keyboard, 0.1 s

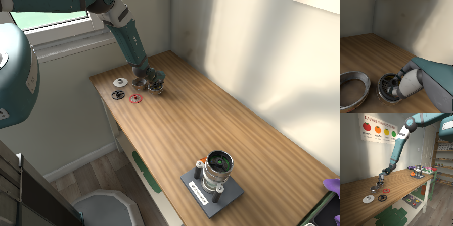R -73 675 857, -19 95 27, 81 0 58, 9, tips 15 29 125, 15 62 126, 6 44 67. Camera 718, 0 72 69, 100 0 0

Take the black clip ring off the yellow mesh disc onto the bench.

> r2 x9
